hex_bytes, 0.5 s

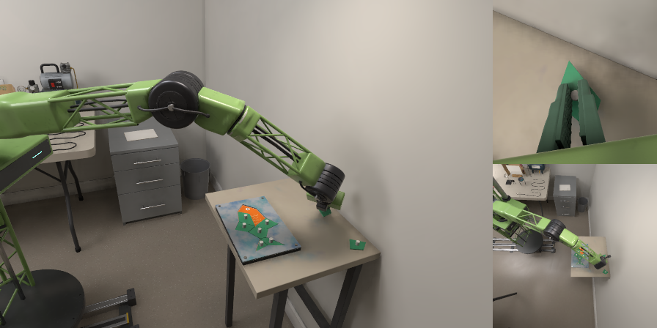R 317 653 885, 28 77 58, 89 2 -45, 10. Base. Camera 695, 3 49 87, 100 -6 0

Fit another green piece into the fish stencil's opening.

7C5702701645857C10FFF800800800
